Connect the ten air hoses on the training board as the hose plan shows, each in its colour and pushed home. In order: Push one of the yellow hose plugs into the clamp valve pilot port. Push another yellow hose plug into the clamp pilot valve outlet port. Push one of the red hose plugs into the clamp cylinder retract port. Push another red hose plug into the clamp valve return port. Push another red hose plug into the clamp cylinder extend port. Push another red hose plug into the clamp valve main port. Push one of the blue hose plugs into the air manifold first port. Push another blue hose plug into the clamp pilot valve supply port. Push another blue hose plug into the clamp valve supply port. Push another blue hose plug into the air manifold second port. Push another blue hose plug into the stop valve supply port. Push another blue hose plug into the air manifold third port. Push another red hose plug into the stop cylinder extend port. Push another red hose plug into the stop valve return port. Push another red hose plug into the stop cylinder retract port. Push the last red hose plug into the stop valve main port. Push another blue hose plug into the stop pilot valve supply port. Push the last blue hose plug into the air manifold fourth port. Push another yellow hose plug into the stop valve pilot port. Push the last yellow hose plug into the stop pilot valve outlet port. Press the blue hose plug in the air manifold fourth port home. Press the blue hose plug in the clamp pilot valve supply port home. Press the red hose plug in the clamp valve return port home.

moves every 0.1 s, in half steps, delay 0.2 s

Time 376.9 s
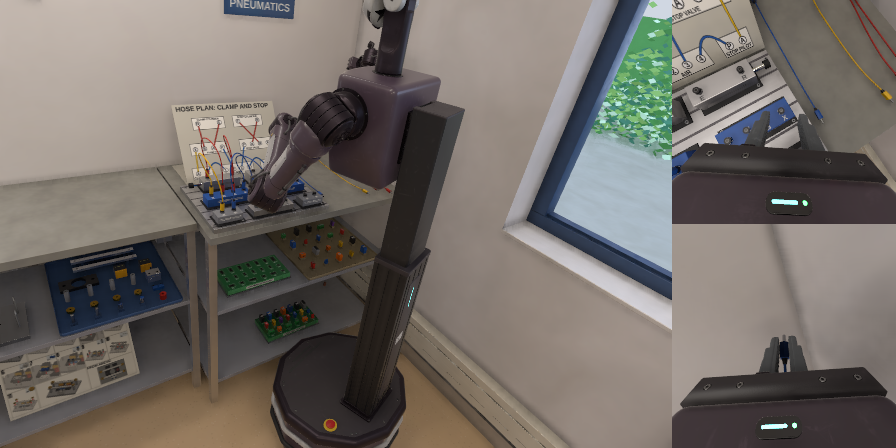C531 R530598756474547585596525516013e593604647 L486662621498582558600500502040e470637513

hold
hold
hold
hold
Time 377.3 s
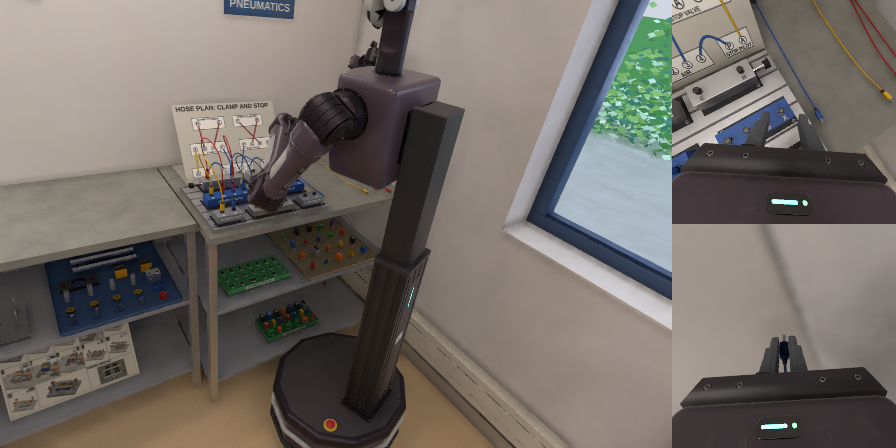C531 R531597756472546584594529515013e593605647 L486662621498582558600500502040e470637513

hold
hold
hold
hold
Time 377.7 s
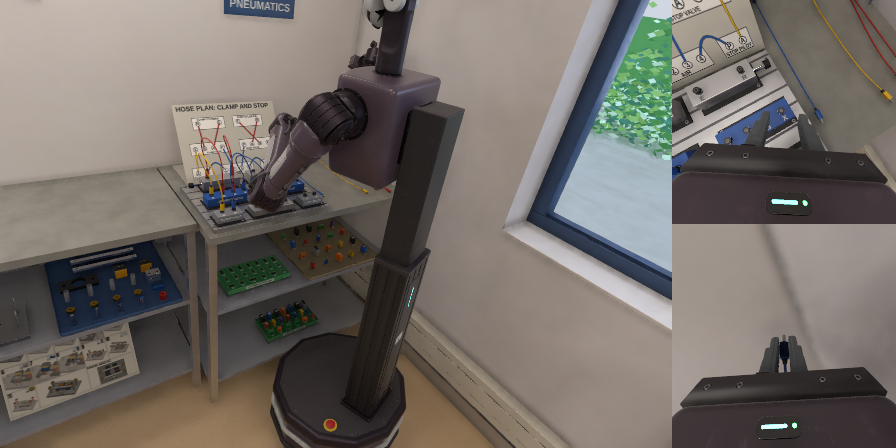C531 R531597756472546584595529515013e593605647 L486662621498582558600500502040e470637513

hold
hold
hold
hold
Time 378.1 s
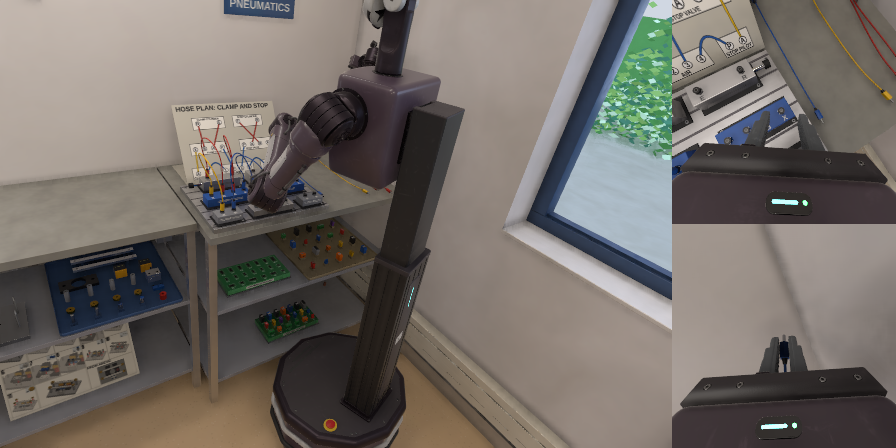C531 R531597756472546584595529515013e593605647 L486662621498582558600500502040e470637513

hold
hold
hold
hold
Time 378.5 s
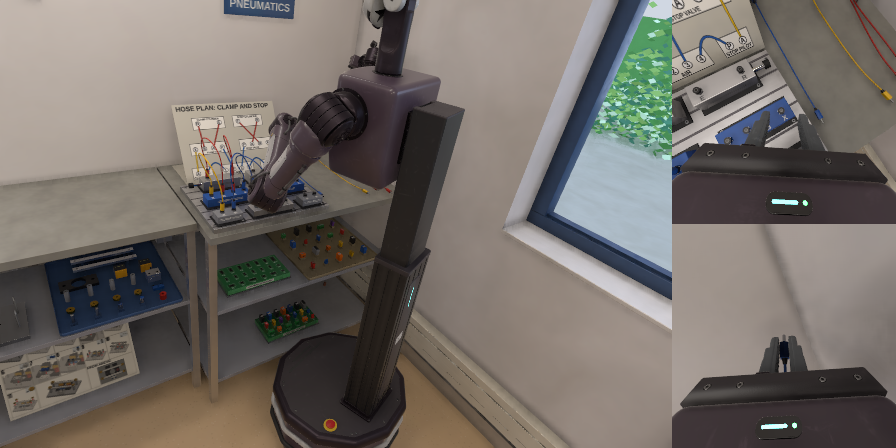C531 R531597756472546584595529515013e593605647 L486662621498582558600500502040e470637513

hold
hold
hold
hold
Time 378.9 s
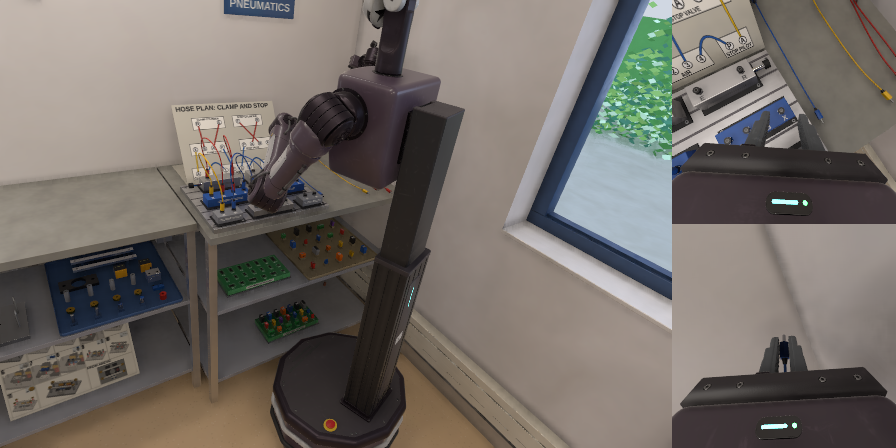C531 R531597756472546584595529515013e593605647 L486662621498582558600500502040e470637513

hold
hold
hold
hold
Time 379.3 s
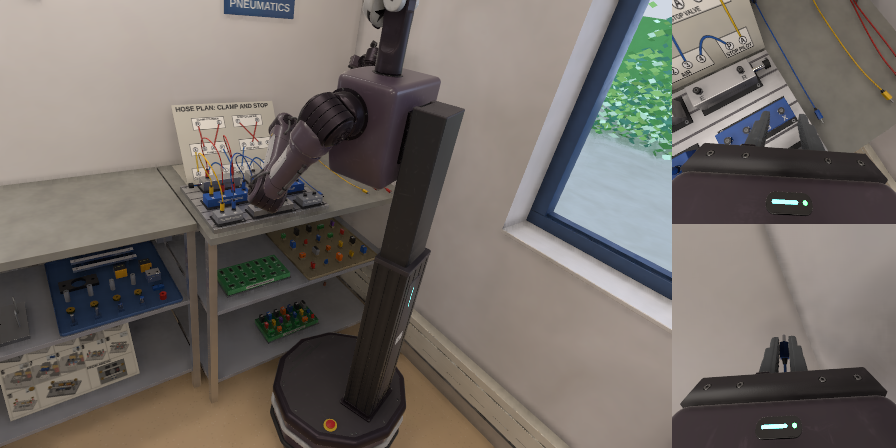C531 R531597756472546584595529515013e593605647 L486662621498582558600500502040e470637513

hold
hold
R500496492500498500500
R501494486
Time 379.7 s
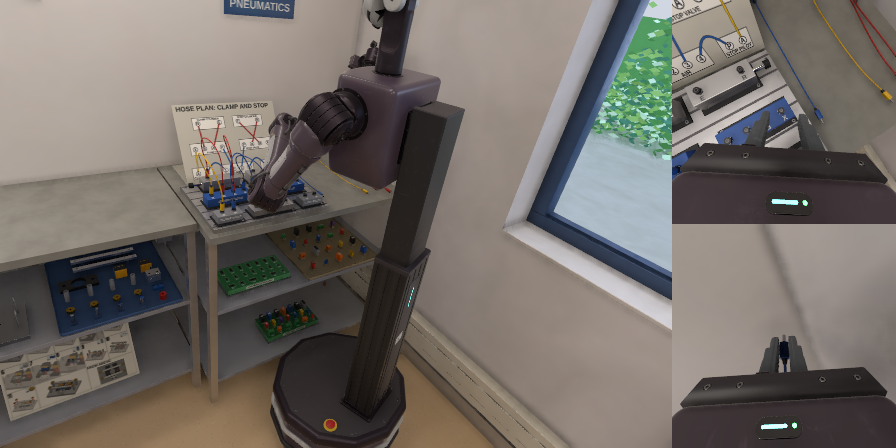C531 R531597756472546584595529515013e593605647 L486662621498582558600500502040e470637513

R505490479
R510486475
R511484471
R510484466
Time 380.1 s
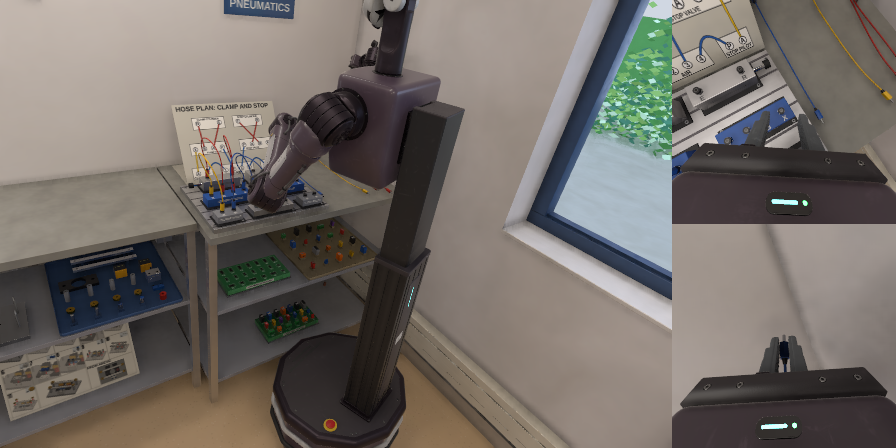C531 R531596753472546584594529516013e593606646 L486662621498582558600500502040e470637513

R507486466
R506486468
R506486471
R507488475
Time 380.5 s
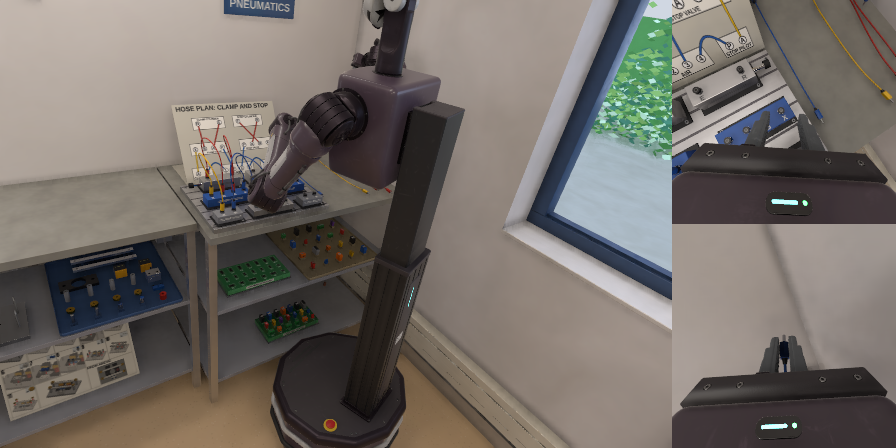C531 R533593747471546584594529516013e595608645 L486662621498582558600500502040e470637513

R505490482
R503490486
R500482492e491496505
R500476494
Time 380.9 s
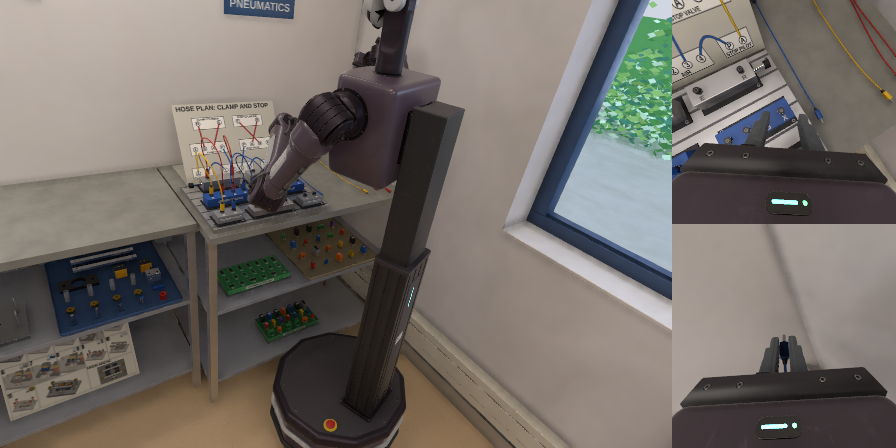C531 R534591743471546584594529516013e595609644 L486662621498582558600500502040e470637513

R499472493
R499470490501500501500
R496470487501498504500
R491472484503498506500
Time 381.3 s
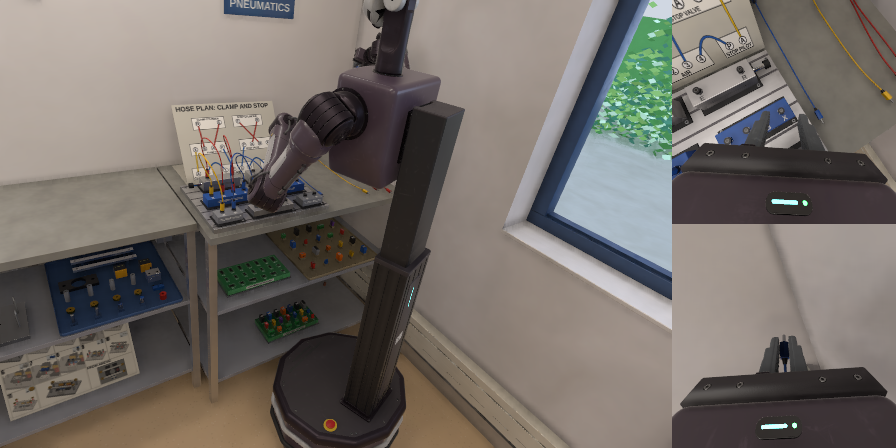C531 R534586742472546584594529516013e593607645 L486662621498582558600500502040e470637513

R484474479505498509500
R478474476505498512500
R474474469507498513500
R472474463506496516500
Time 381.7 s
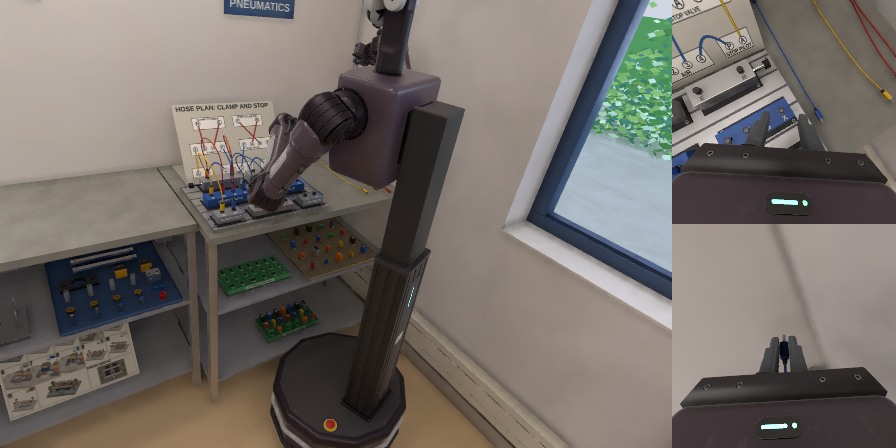C531 R531581739468542585592534518013e592607646 L486662621498582558600500502040e470637513

R466484457506494519500e484534488
R458492451506492519500
R453498446506490521500
R452498438506488524500
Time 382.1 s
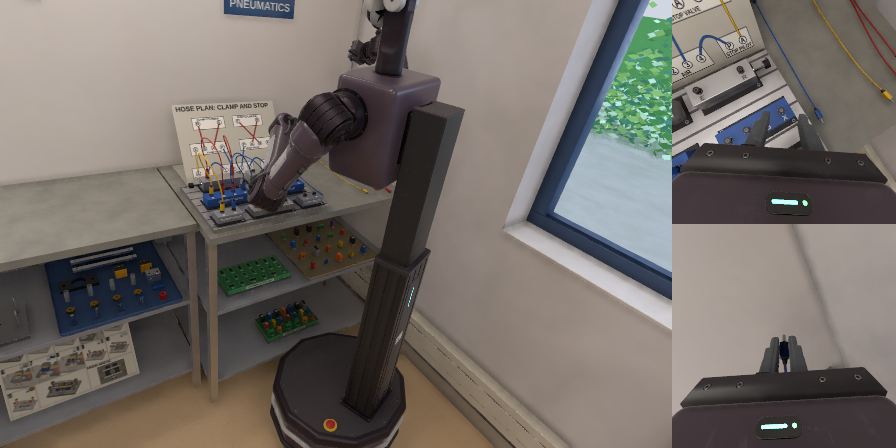C531 R524577731460534585587544523013e589612644 L486662621498582558600500502040e470637513

R449498430503486527500
R448498426502484528500e478554455
R444498424502482528500
R442498422499480528500
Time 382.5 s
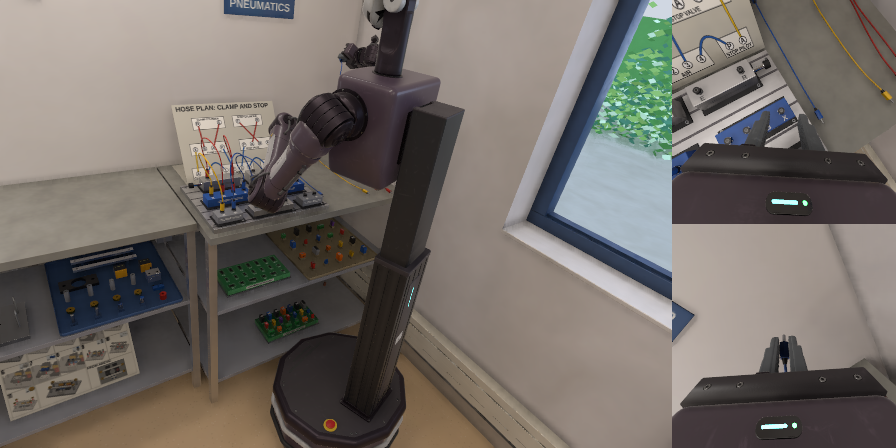C531 R512577718447522582574559532013e586623638 L486661621498582558600500502040e470638513

R445496423495478527500
R448494423493476525500e472532469
R450496421490474525500
R451498423489474524500
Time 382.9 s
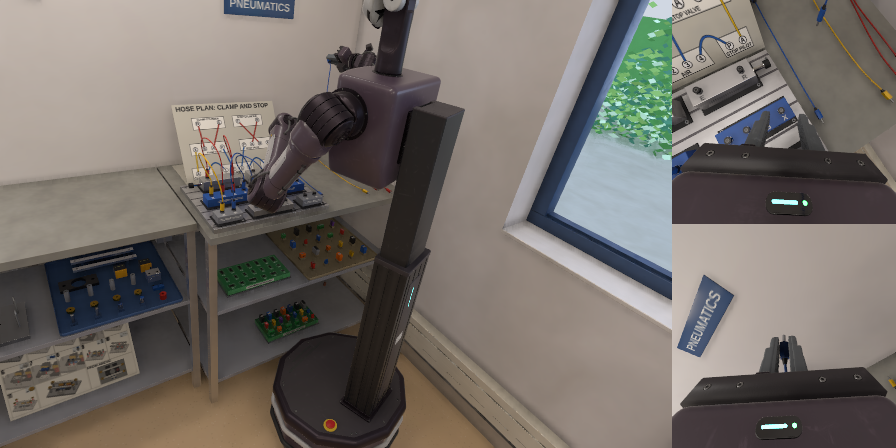C531 R500576701432511572555573541013e582632628 L486662621498582558600500502040e470637513

R452498427486476521500
R456498432484476518500e474512483
R459498435484478515500
R462500440485480514500
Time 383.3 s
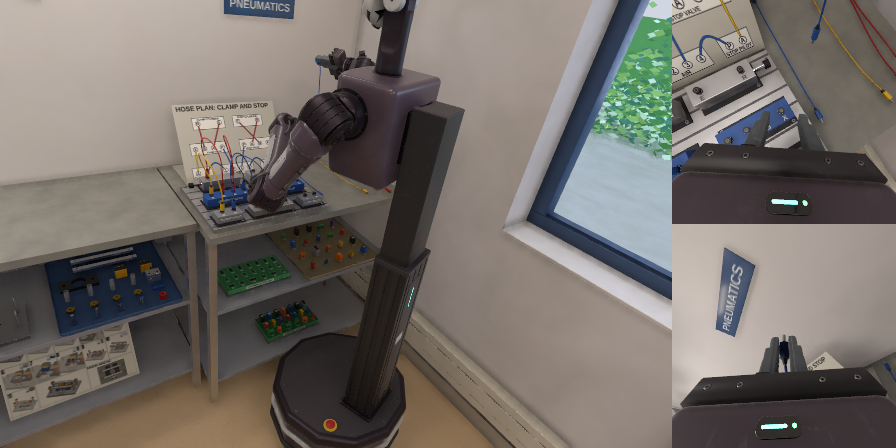C531 R489576685418504557533585541013e576638622 L486661621498582558600500502040e470637513

R468500448487482512500
R472498452488482508500
R479498459490486507500
R486498467491490505500
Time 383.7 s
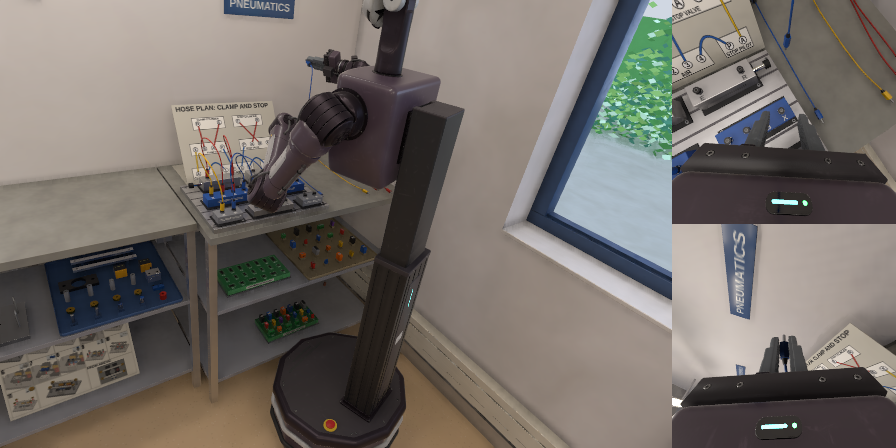C531 R481576674410501544519592535013e572640618 L486662621498582558600500502040e470637513

R488500473493490504500
R492500480494492503500
R496500487496496501500e489502500
R498498491497498500500
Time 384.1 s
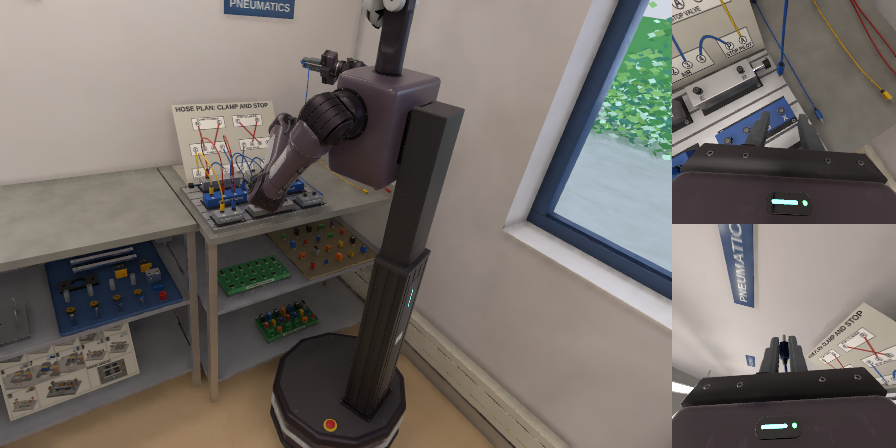C531 R478576667407501537513594531013e571640618 L486662621498582558600500502040e470637513

R497498494
hold
hold
hold
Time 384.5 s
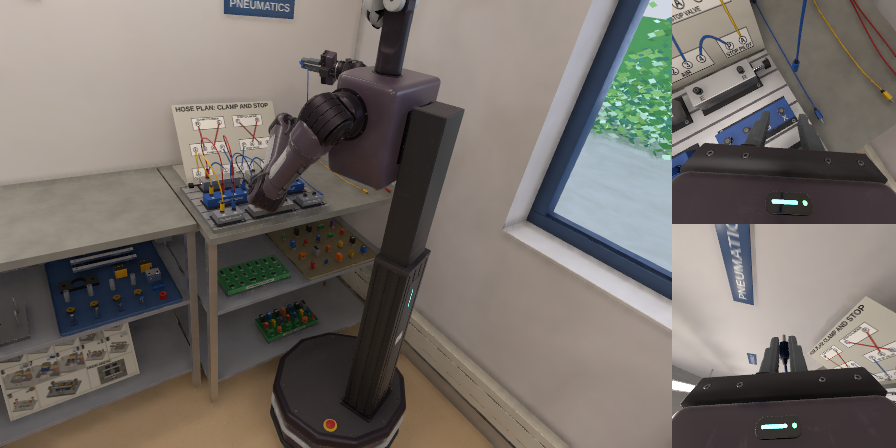C531 R477577666406501535512595529013e569641618 L486662621498582558600500502040e470637513

hold
hold
hold
R502498496
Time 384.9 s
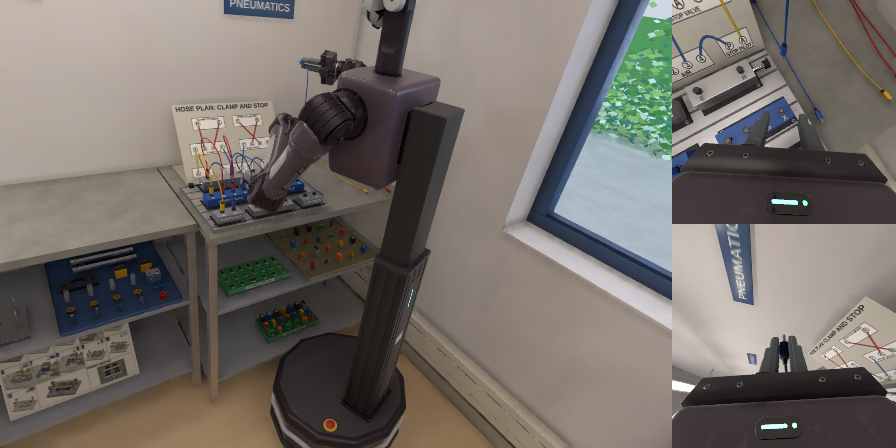C531 R477577666406501535512595529013e569641618 L486661621498582558600500502040e470637513

hold
hold
hold
hold
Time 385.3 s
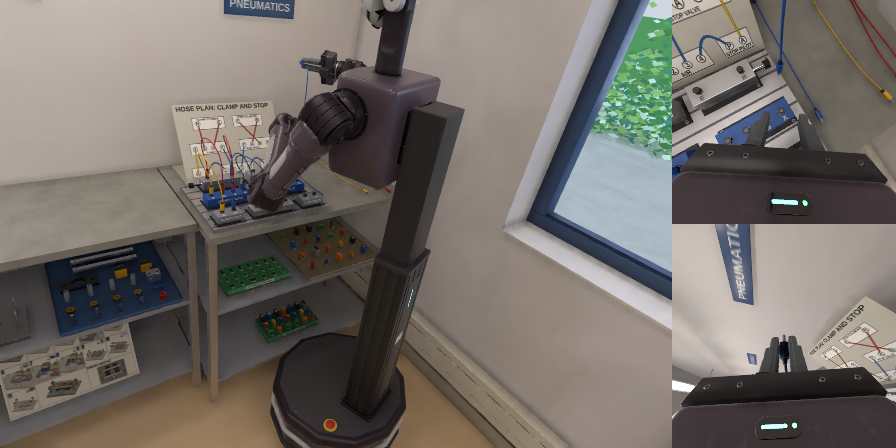C531 R477577666406501535512595529013e569641618 L486662621498582558600500502040e470637513

hold
hold
hold
hold
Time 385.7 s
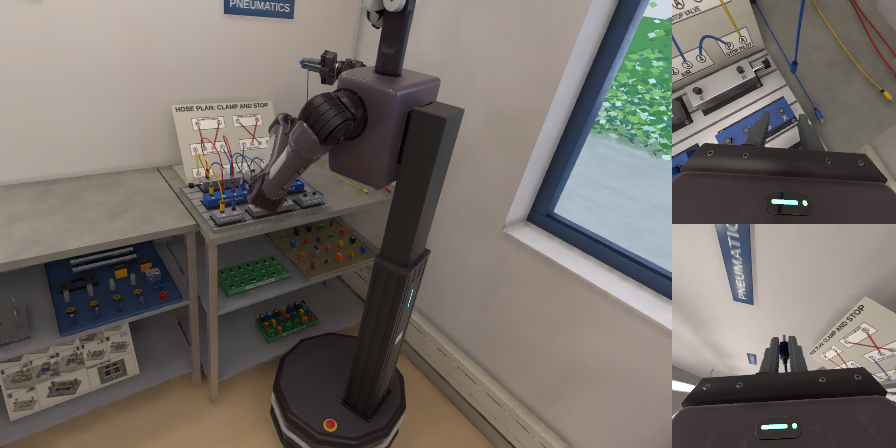C531 R477577666406501535512595529013e569641618 L486662621498582558600500502040e470637513

hold
hold
hold
hold
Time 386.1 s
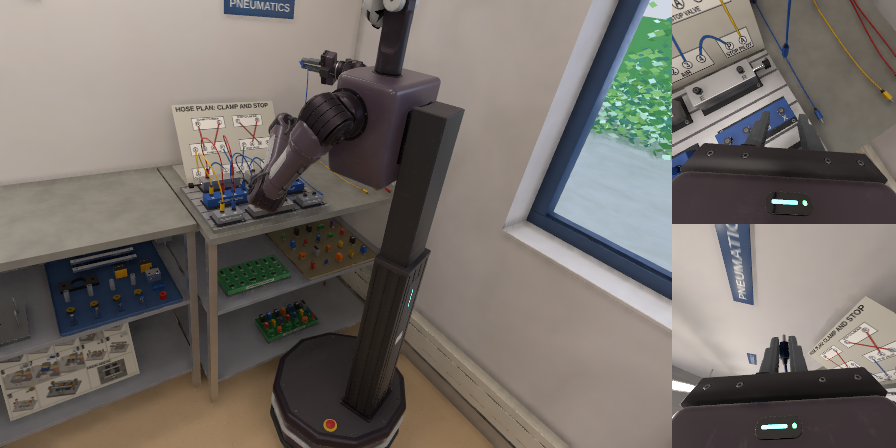C531 R477577666406501535512595529013e569641618 L486662621498582558600500502040e470637513

hold
hold
hold
hold
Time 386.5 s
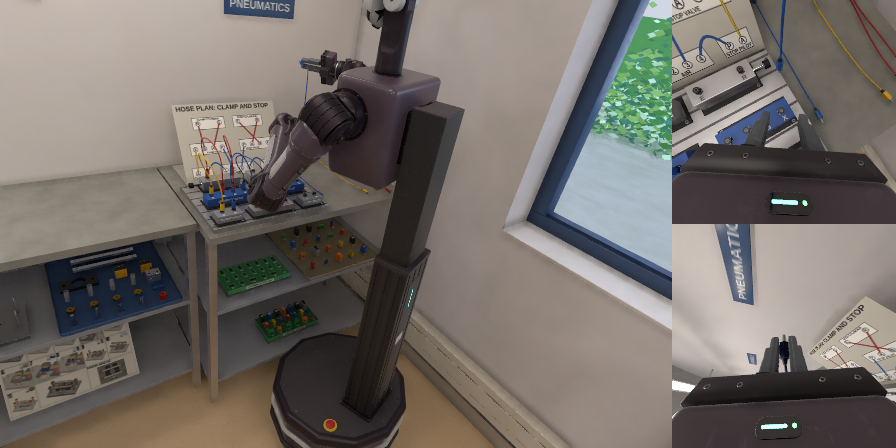C531 R477577666406501535512595529013e569641618 L486662621498582558600500502040e470637513

hold
hold
hold
hold
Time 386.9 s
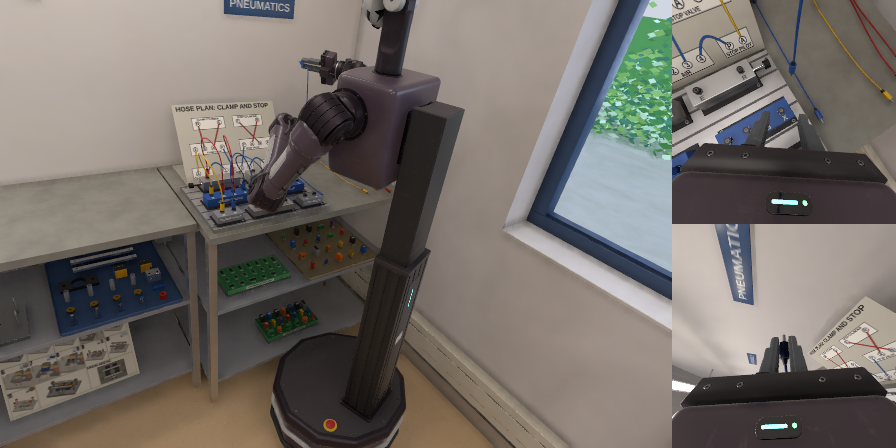C531 R477577666406501535512595529013e569641618 L486662621498582558600500502040e470637513

hold
hold
hold
hold
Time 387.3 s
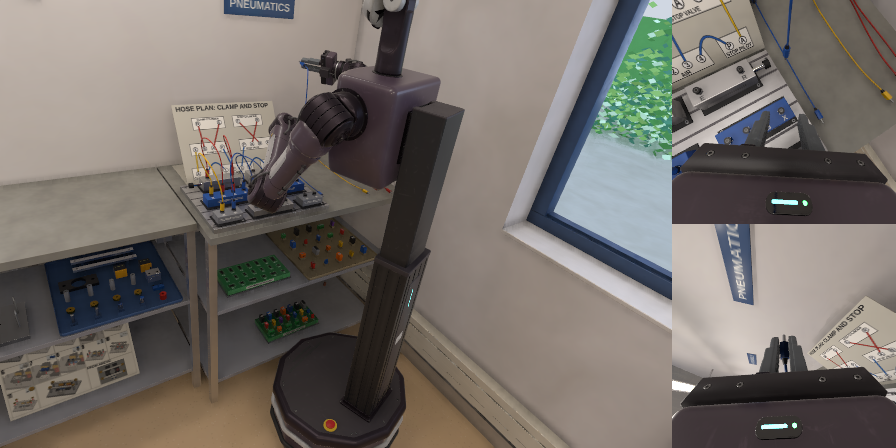C531 R477577666406501535512595529013e569641618 L486662621498582558600500502040e470637513

hold
hold
hold
hold
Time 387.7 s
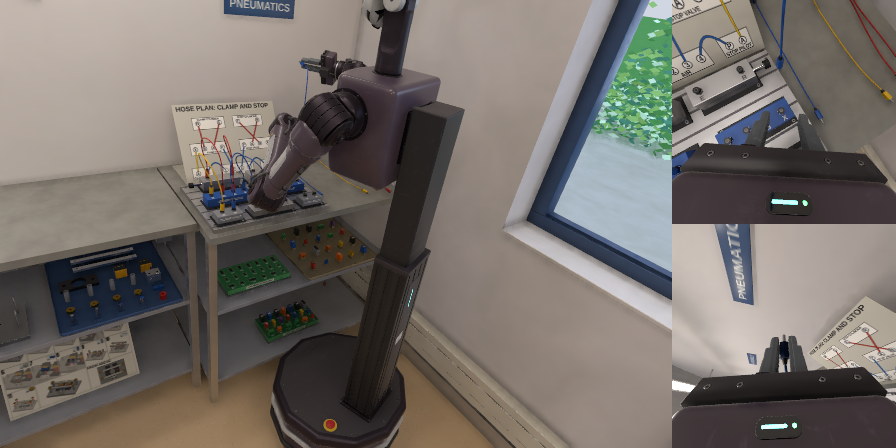C531 R477577666406501535512595529013e569641618 L486662621498582558600500502040e470637513

hold
hold
hold
hold
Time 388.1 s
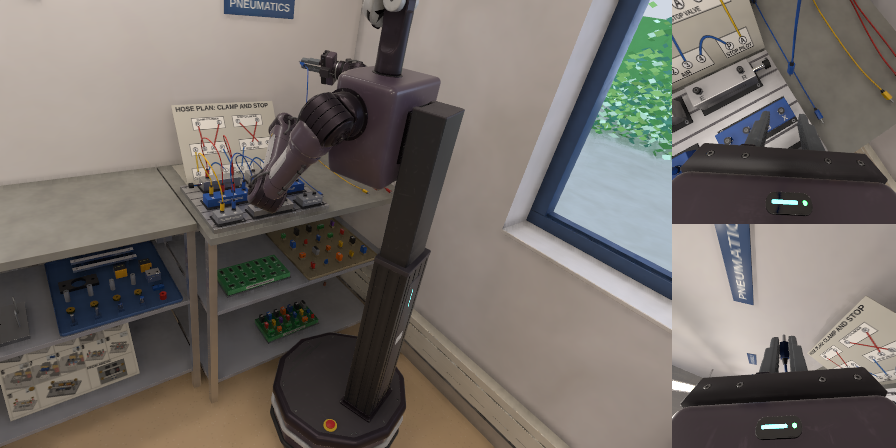C531 R477577666406501535512595529013e569641618 L486662621498582558600500502040e470637513

hold
hold
hold
hold
